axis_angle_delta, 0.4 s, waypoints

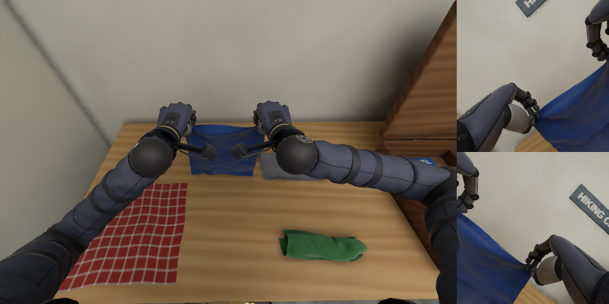R 539 -91 307, 58 4 -81, 81 10 58, 0, tips 15 40 123, 23 55 125, 6 53 124, -10 42 56, -22 42 51. L 535 111 306, 58 -3 -81, -81 8 -58, 0, tips 15 -42 122, 23 -57 125, 6 -55 124, -10 -43 56, -22 -42 51. Base. Head 0 50. Camera 127 0 671, 64 0 -77, 0 -100 0

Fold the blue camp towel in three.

right position: 1.1 0.0 -2.9; rotation: 0.00 -1.00 0.05 0.4; gripper: 0.0; thumb: 0.1 0.8 -0.3; index: -0.1 -0.6 -0.2; middle: 0.0 -0.4 -0.2; ring: -0.1 -0.1 0.1; little: 0.0 0.0 0.0
left position: 1.1 0.1 -2.9; thumb: 0.0 -0.6 -0.2; index: -0.1 0.4 -0.1; middle: 0.0 0.3 -0.1; ring: 0.0 0.0 0.0; little: 0.1 0.1 0.1
base: 0.0 0.0 0.0
head: 0.0 0.2
